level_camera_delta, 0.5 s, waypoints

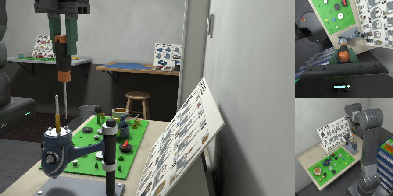R -179 38 549, 2 100 3, 90 0 -45, 31. Base. Camera 373, 1 25 97, 100 -5 0

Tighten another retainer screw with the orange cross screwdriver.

R500509499500477500470 B500500500
